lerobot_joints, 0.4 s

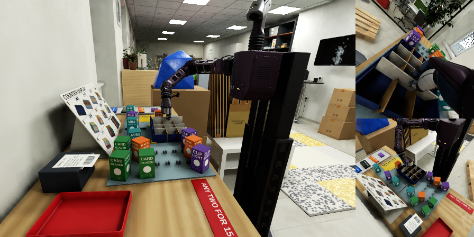R joints 88 63 -115 102 128 -40 -74, 428 -185 80, 3 9 -100, 8 99 9, 0, tips 13 33 104, 21 44 106, 5 45 105, -9 36 47, -18 35 42. Torso joints 755. Base. Camera 583 772 386, -21 -93 -30, -98 21 4
{"j1.pos": 87.9, "j2.pos": 63.1, "j3.pos": -115.1, "j4.pos": 102.0, "j5.pos": 128.2, "j6.pos": -39.8, "j7.pos": -74.3, "grip.pos": 0, "thumb_x.pos": 12.8, "thumb_y.pos": 33.3, "thumb_z.pos": 104.4, "index_x.pos": 20.8, "index_y.pos": 43.6, "index_z.pos": 105.7, "middle_x.pos": 5.3, "middle_y.pos": 45.2, "middle_z.pos": 105.3, "ring_x.pos": -8.5, "ring_y.pos": 35.9, "ring_z.pos": 46.8, "little_x.pos": -18.3, "little_y.pos": 35.2, "little_z.pos": 42.3, "t1.pos": 755.1, "forward.pos": 0.0, "left.pos": 0.0, "turn_left.pos": 0.0}

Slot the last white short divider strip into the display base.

{"j1.pos": 86.0, "j2.pos": 62.5, "j3.pos": -114.7, "j4.pos": 100.9, "j5.pos": 128.4, "j6.pos": -39.0, "j7.pos": -75.6, "grip.pos": 0, "thumb_x.pos": 15.4, "thumb_y.pos": 45.2, "thumb_z.pos": 100.3, "index_x.pos": 18.7, "index_y.pos": 37.0, "index_z.pos": 103.1, "middle_x.pos": 5.2, "middle_y.pos": 40.7, "middle_z.pos": 102.9, "ring_x.pos": -8.8, "ring_y.pos": 35.3, "ring_z.pos": 46.8, "little_x.pos": -18.0, "little_y.pos": 35.2, "little_z.pos": 42.2, "t1.pos": 755.1, "forward.pos": -0.1, "left.pos": 0.2, "turn_left.pos": 0.0}
